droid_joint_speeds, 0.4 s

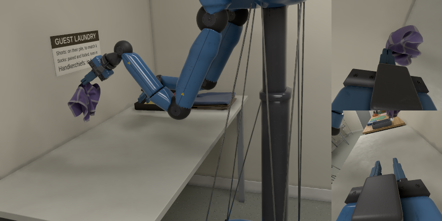R joints 15 22 71 76 -103 -91, 559 -124 173, 3 97 -24, 100 -3 0, 36. L joints 4 18 126 -2 -87 -89, 628 266 354, 83 11 -54, -54 -6 -84, 2. Torso joints 728. Base. Camera -258 1480 601, 38 -88 -27, -92 -38 -8

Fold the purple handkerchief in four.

[0.00, 0.00, 0.00, 0.00, 0.00, 0.00, 0.62, -0.37, 0.03, 0.22, -0.22, -0.30, 0.12, 1.00, 0.000, 0.000, 0.000, 0.000]
